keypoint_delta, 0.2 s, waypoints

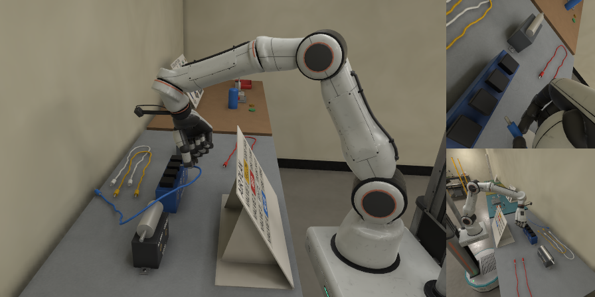R -80 513 988, 21 93 -32, 20 28 94, 0, tips 25 52 154, 27 79 155, 9 64 89, -14 61 79, -31 59 72. Base. Camera 1509, 1 41 91, 100 -3 0

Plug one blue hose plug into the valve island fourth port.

R519517547499500501497500502t504523488i504481488m500500500r500500500l501500500 B500500500
